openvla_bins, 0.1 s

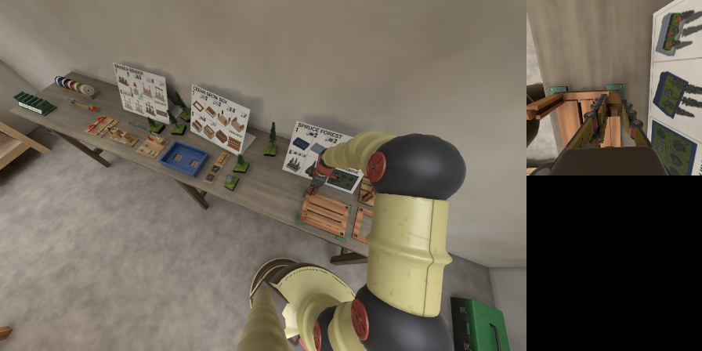R 256 67 918, 0 48 88, 38 -81 44, 25. Base. Camera 928, 0 -48 -88

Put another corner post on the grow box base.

128 129 129 128 128 128 0 128 128 128
